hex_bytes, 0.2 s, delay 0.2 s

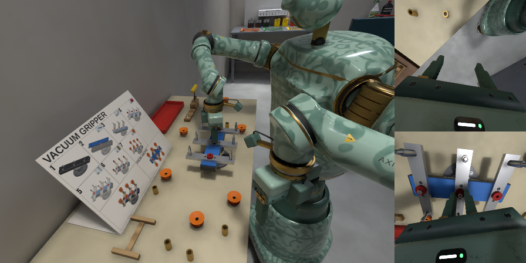R 33 461 645, -1 100 0, 6 0 -100, 19. L 140 384 268, 0 100 1, 93 0 38, 74. Base. Camera 566, -4 55 83, 100 7 0

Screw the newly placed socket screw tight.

8067FE7F880180180FFF580080080080080080052E800800800
